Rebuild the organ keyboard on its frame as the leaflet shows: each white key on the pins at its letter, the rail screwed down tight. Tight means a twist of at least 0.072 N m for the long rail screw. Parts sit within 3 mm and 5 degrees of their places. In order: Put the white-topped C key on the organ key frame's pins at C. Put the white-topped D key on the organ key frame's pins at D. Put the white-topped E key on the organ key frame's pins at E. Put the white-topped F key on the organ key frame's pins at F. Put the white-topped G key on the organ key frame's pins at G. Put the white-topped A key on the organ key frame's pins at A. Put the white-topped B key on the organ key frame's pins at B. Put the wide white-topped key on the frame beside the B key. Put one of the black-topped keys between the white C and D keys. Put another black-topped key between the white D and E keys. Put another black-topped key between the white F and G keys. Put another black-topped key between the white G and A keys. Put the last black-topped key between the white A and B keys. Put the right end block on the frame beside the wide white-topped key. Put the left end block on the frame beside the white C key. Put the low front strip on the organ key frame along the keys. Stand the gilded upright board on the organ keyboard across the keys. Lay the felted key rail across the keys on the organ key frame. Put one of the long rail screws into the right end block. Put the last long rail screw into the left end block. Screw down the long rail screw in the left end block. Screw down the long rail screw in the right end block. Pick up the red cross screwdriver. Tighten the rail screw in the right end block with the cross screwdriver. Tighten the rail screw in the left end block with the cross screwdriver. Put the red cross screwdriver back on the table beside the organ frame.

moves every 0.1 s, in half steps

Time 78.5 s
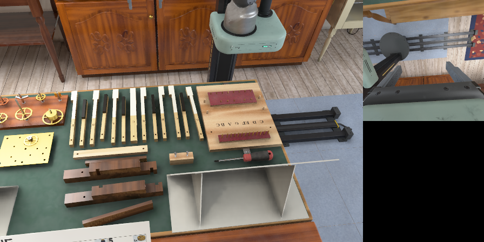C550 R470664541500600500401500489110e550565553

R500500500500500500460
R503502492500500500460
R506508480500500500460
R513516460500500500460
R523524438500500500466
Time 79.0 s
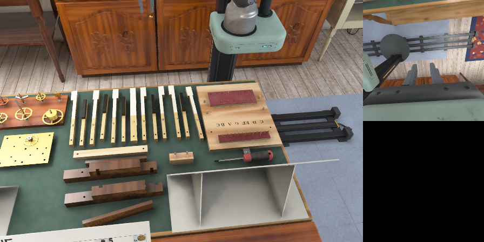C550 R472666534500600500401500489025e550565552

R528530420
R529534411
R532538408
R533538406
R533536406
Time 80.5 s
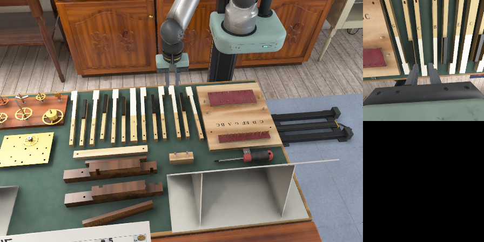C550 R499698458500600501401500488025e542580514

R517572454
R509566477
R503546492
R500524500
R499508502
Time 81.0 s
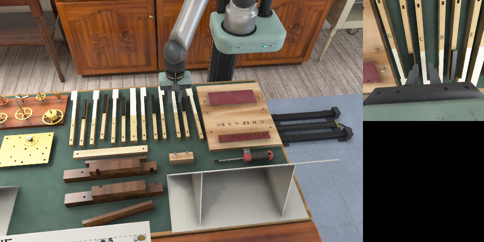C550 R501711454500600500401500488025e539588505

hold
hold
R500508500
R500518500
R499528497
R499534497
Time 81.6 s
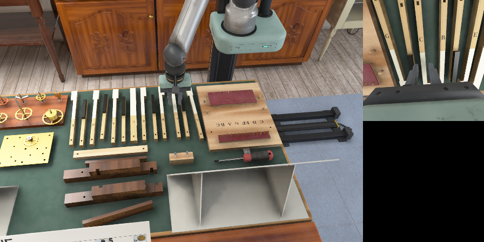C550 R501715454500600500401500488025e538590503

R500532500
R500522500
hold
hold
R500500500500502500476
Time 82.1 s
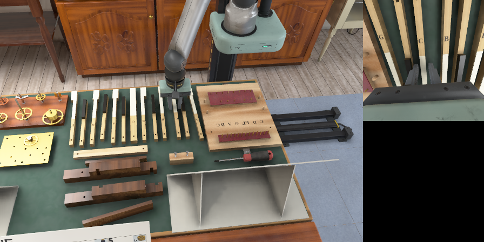C550 R501720453500600500401500488025e537593501

hold
hold
hold
R500498500
R500488500
R500472500
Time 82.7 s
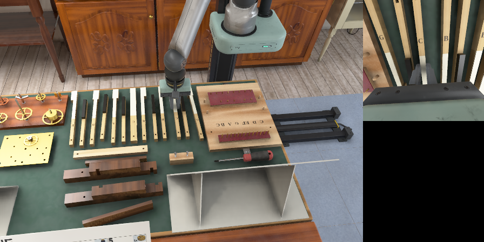C550 R501719453500600500401500489012e537593501

R502450501
R506432499
R524432500
R547446498
R573468496
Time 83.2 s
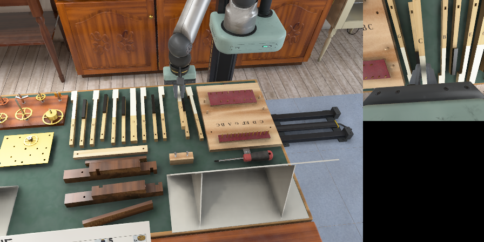C550 R507703453500600500401500489012e544583508

R591488494
R600500496
R600502496
R600500496
R600500496
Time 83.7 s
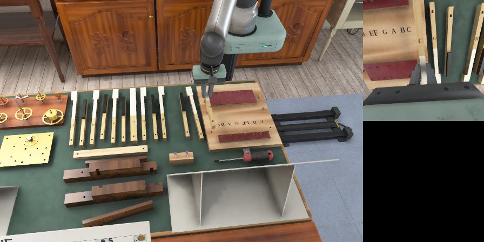C550 R533702453500600500401500489012e558578510

R600500496
R600500496
R600502496
R601502494
R600500496
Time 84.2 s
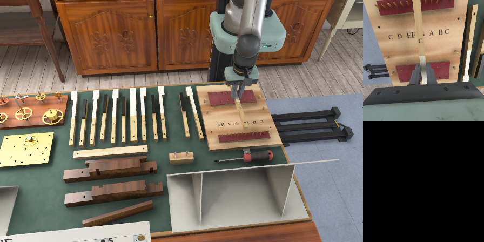C550 R562702452500600500401500489012e570576511

R597500496
R583504496
R564510498
R537518499
R516522499
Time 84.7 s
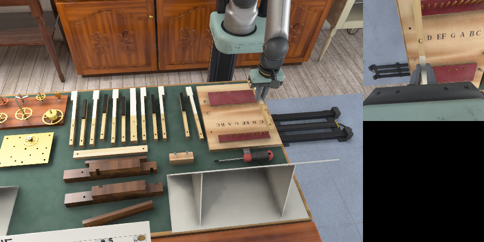C550 R581705451500600500401500489012e579577509

R503514499
hold
R500500500
hold
hold
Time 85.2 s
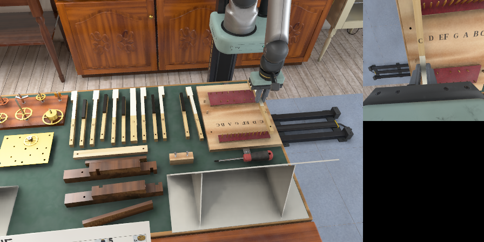C550 R582707451500600500401500489012e579578508

R500504500
R500508500
R502510501
R502510501
R500512500
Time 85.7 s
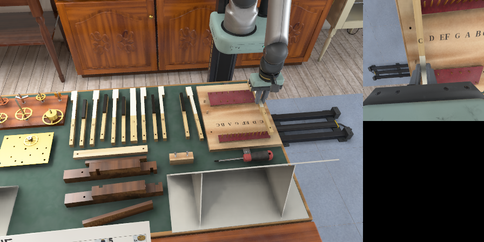C550 R582709451500600500401500489012e579579507

R499512502
R499512502
R500510500
R500510500
R500510500
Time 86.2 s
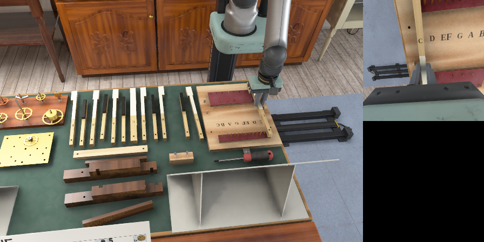C550 R582712451500600500401500489012e580580505

R500512500
R500512500
hold
R500504500
hold
hold
R500500500
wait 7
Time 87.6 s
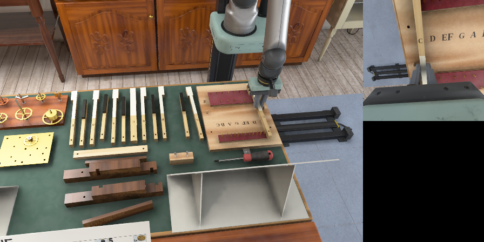C550 R582714452500600500401500489012e580581503

R500500500500500500515
R500500500500500500504
hold
hold
hold
R500494500
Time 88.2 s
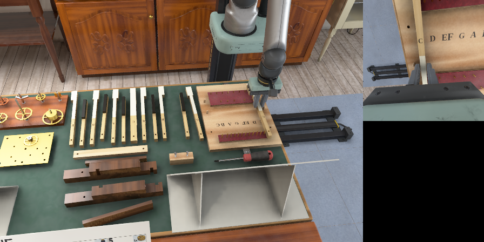C550 R582714452500600500401500489016e580581503

R500484500
R500466500
R500454500
R500458500
R500472500
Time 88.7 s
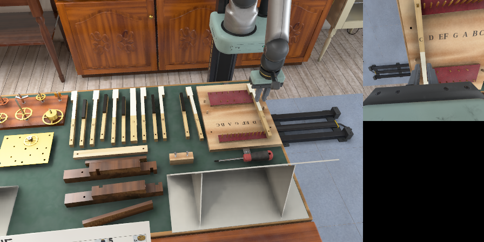C550 R582705452500600500401500489016e579577509

R500488500
hold
R501500498
hold
R500500500
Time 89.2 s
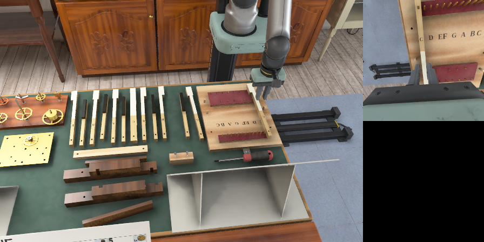C550 R582703451500600500401500489016e579576510

B500496500
B500488500
B500478500
B500469500
B500461500
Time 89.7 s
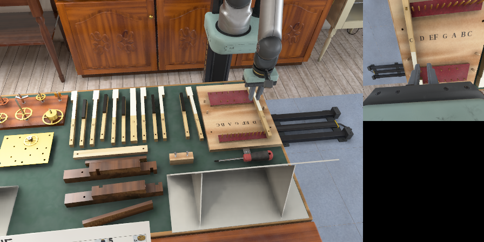C550 R574703450500600500401500489016e570576509

B500454501
B500448501
B500443500
B500438500
B500434501
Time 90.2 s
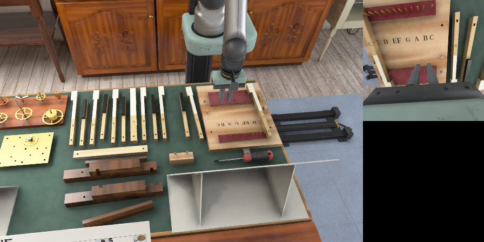C550 R544703447500600500401500489016e541576506

B500433501
B500433500
B500434500
B500435501
B500438501
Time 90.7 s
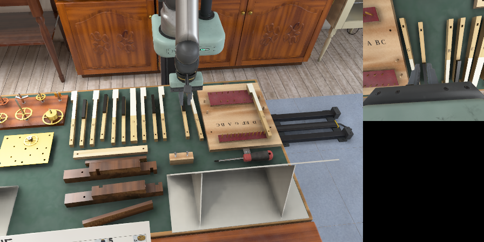C550 R507703443500600500401500488016e504576502

B500443500
B500449500
B500455501
B500462501
B500471500
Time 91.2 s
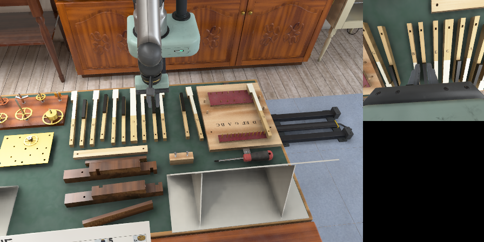C550 R480703439500600500401500488016e477576498

B500480500
B500488500
hold
hold
hold
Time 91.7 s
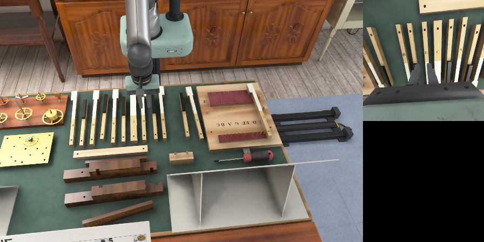C550 R474703439500600500401500488016e471576498

hold
hold
hold
R489500502500500500508
R473500504
R448500505
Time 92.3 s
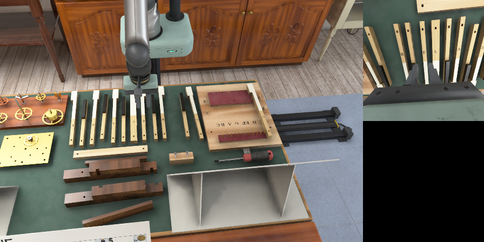C550 R471703439500600500401500488024e470576498

R426500510
R412500512
R404500512
R402500513
R399500513
